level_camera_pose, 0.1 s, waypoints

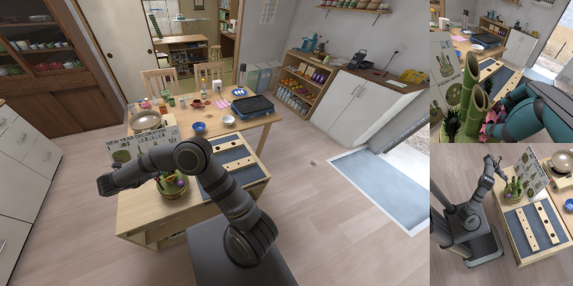R -282 593 347, -19 90 39, 90 0 44, 14, tips 13 23 105, 18 51 106, 3 48 105. Base. Camera 848, 0 73 68, 100 0 0
R429648337481590539590500544014t500500500i500500500m500500500 B500500500

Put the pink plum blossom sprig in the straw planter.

R429651336481590539590500544001t501507498i499493498m500500499 B501500500
